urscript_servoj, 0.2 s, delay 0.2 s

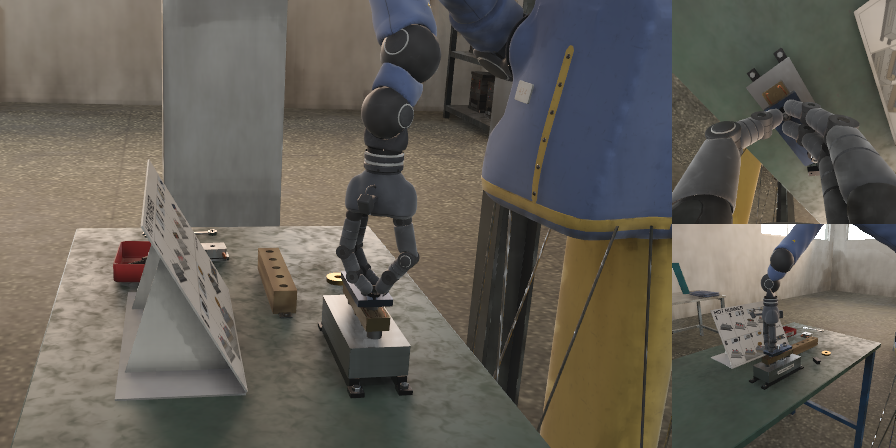R joints 126 -15 -128 98 -39 28 -108, 634 278 155, 0 0 -100, 67 -74 0, 0, tips 0 -13 176, 15 9 178, -15 8 177. Torso joints 726. Base. Camera 1184 1355 604, -39 -88 -29, -92 39 5
servoj([2.1951, -0.2553, -2.2285, 1.7024, -0.6788, 0.4953, -1.8923])
rq_move(255)
set_thumb([0.000, -0.013, 0.176])
set_index([0.015, 0.009, 0.178])
set_middle([-0.015, 0.008, 0.177])
set_torso([0.726])
set_base([0.000, 0.000, 0.0000])

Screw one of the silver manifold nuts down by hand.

servoj([2.0879, -0.1922, -2.1036, 1.6791, -0.8828, 0.4340, -1.1171])
set_thumb([0.000, -0.004, 0.173])
set_index([0.015, 0.005, 0.176])
set_middle([-0.015, 0.004, 0.175])
set_base([0.000, 0.000, -0.0004])
